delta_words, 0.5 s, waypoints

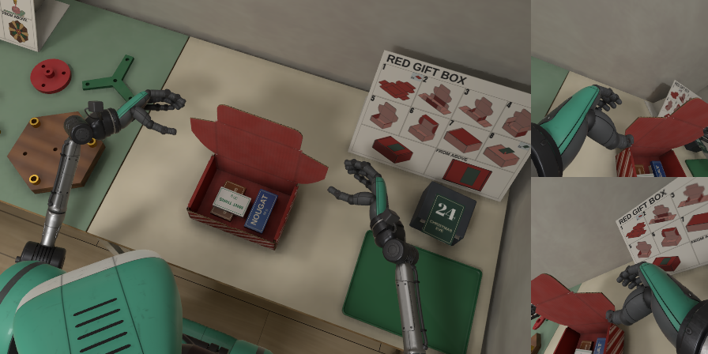R 200 1044 452, -79 34 51, 55 1 84, 60, tips 15 9 125, 21 84 126, 4 84 125, -12 85 122, -27 87 109. L -191 1044 609, 92 34 -17, -18 -1 -98, 66, tips 15 -6 124, 21 -87 126, 4 -87 126, -13 -88 121, -28 -90 109. Base. Camera 1226, 2 92 40, 100 -2 0

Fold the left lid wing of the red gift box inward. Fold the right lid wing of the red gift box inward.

R left 30 away 15 ccw 1 close 20t500511500i500489500m500489500r500488500l500488500 L right 30 near 10 cw 1 close 23t500483499i500513499m500512499r501515500l500514500 B500500500
